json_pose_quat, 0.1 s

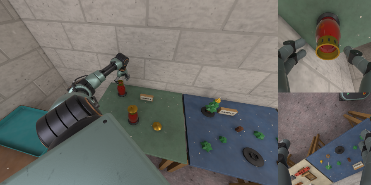R 341 -462 498, 0 0 -100, 0 100 0, 126, tips 0 -75 146, 12 74 147, -12 74 147. L 450 653 175, 3 25 -97, -100 2 -3, 70, tips 0 45 145, 12 -43 147, -12 -43 146. Base. Head 47 47. Camera 106 59 740, 46 51 -73, 74 -68 0
{"right": {"position": [0.341, -0.462, 0.498], "rotation": [0.000, 0.000, -1.000, 0.000], "gripper": 0.126, "thumb": [0.000, -0.075, 0.146], "index": [0.012, 0.074, 0.147], "middle": [-0.012, 0.074, 0.147]}, "left": {"position": [0.450, 0.653, 0.175], "rotation": [0.102, -0.697, 0.705, 0.079], "gripper": 0.070, "thumb": [0.000, 0.045, 0.145], "index": [0.012, -0.043, 0.147], "middle": [-0.012, -0.043, 0.146]}, "base": [0.000, 0.000, 0.000], "head": [0.829, 0.813]}

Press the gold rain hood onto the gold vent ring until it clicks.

{"left": {"position": [0.466, 0.604, 0.166], "rotation": [0.096, -0.677, 0.728, 0.062], "gripper": 0.073, "thumb": [0.000, 0.046, 0.145], "index": [0.012, -0.044, 0.147], "middle": [-0.012, -0.044, 0.146]}, "head": [0.827, 0.812]}
